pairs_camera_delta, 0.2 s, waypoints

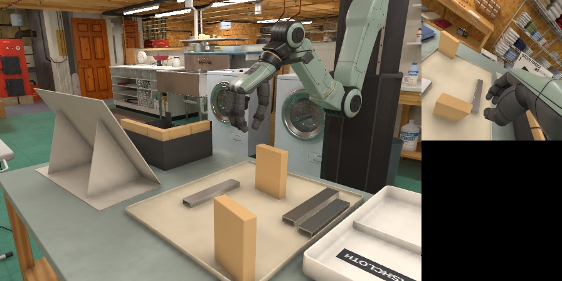R 102 -43 823, -1 96 28, -91 11 -41, 19, tips 19 37 148, 31 75 150, 8 75 149, -13 48 80. Base. Camera 370, -2 -96 -28

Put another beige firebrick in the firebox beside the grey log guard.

position x=+35 y=+18 z=-35 rotation rx=-0.1 ry=-7.1 rz=-3.1 grip=-1 thumb thumb_x=+0 thumb_y=+0 thumb_z=+0 ring ring_x=+0 ring_y=+0 ring_z=+0 | base forward=+0 left=+0 turn_left=+0.0
